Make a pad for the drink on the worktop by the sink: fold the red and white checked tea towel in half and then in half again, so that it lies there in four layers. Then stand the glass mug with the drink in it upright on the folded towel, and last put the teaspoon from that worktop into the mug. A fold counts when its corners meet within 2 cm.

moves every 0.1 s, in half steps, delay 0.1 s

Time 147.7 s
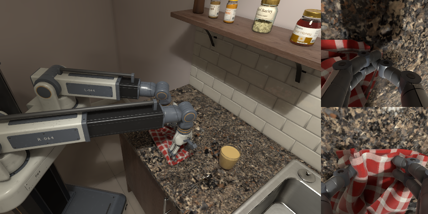C538 R526685396498600499419498441056t500463645i512536646m488536647e503622390 L520681442529594517582467547000t500504646i512503645m488495648e478621433

L489506494497498505500
L489506494496500507500
L491504495495500509500
L491502495495500509500
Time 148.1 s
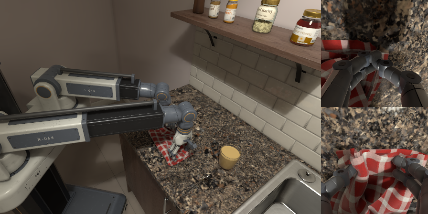C538 R526685396498600499419498441056t500463645i512536646m488536647e503622390 L518683441524596514583472548000t500504646i512503645m488495648e479622433

L493498496495500504500
L496498498
hold
Rt500499501
hold
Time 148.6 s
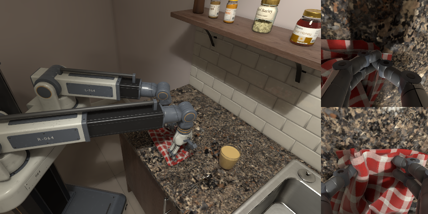C538 R526685396498600499419498441056t500463646i512536646m488536647e503622390 L518683441522597512584475549000t500504646i512502645m488495648e479622434

R498500499 Lt500490495i500503498m500509495
R498498499 Lt500500497i500494500m500501497
R500492500 L500496500499500502500t500510500i500484502m500491499
R500486500 L500496500498500504500t500514500i500482501m500488499
R498478499 L498494499498500504500t500515501i500483502m500487500
R496470498t500501500 L498492499497500505500t500508500i500491501m500493500
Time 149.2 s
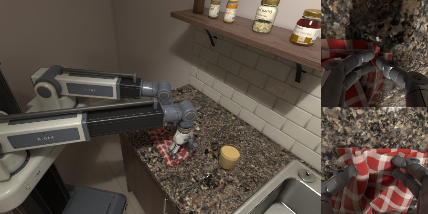C538 R526682396498600498419497441057t500462646i512536646m488536647e503620390 L518683441520597511584477549012t500516645i512487646m488485646e480621434

R498464499 L500488500494500511500t500503500
R498460499 L501484503492500514500
R498460499 L501474503491500516500t500499500
R498462499 L503466504490500518500
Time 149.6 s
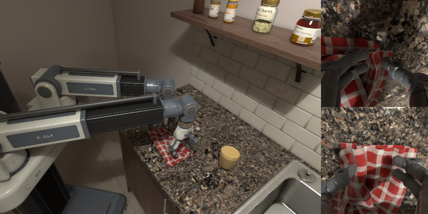C538 R526675396498600498419497441056t500462646i512536646m488536647e503613390 L518680441511599506586488550019t500519645i512483647m488483646e486618437

R498466499 L505464503490500518500
R497474501 L505466503491500516500
R497482501 L505474503493500512500
R498488499 L504482505496500507500
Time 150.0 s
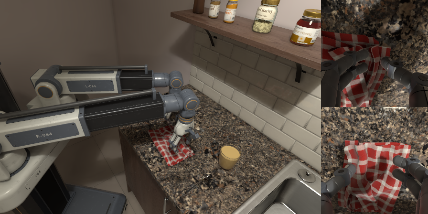C538 R526669396498600498419497441056t500462646i512536646m488536647e503609390 L519673442499600500586501550018t500518645i512483647m488483646e495612441

R498492499 L501488503496500503500
hold
L498498499500500500500
L498498499
